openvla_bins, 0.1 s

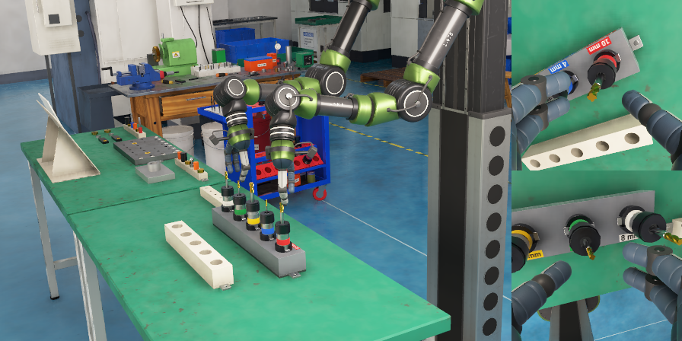R -52 5 1981, -3 88 47, -41 -44 80, 43, tips 0 -30 145, 12 30 147, -12 30 147. L 76 59 1732, 9 88 46, -13 47 -87, 43, tips 0 30 145, 12 -30 147, -12 -30 147. Base. Camera 781, -6 -95 -29

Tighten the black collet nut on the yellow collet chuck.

129 127 125 124 91 120 86 128 128 128 128 128 128 128 128 128 146 131 118 124 121 126 89 128 129 128 128 128 128 128 128 128 128 128 128
